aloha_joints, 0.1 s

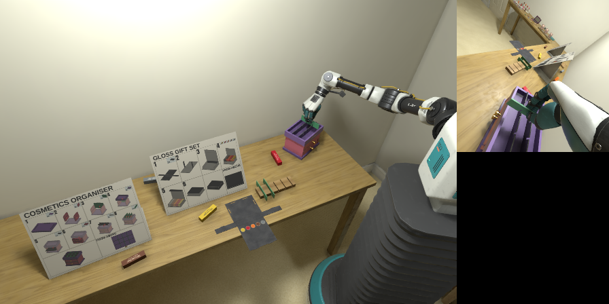R joints 18 61 69 94 -83 -71, 415 -546 988, 3 4 -100, 62 78 5, 0, tips 15 39 124, 23 52 125, 6 52 125, -10 43 55, -22 42 51. Torso joints 451. Base. Camera 567 777 1981, 16 -70 -69, -98 -20 -2
[0.317, 1.060, 1.196, 1.641, -1.449, -1.233, 0.00, 0.015, 0.039, 0.124, 0.023, 0.052, 0.125, 0.006, 0.052, 0.125, -0.010, 0.043, 0.055, -0.022, 0.042, 0.051, 0.451, 0.000, 0.000, 0.000]

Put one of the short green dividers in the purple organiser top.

[0.309, 1.064, 1.209, 1.643, -1.443, -1.224, 0.00, 0.017, 0.056, 0.118, 0.021, 0.043, 0.121, 0.005, 0.044, 0.121, -0.011, 0.044, 0.055, -0.022, 0.042, 0.051, 0.451, -0.004, -0.013, 0.070]
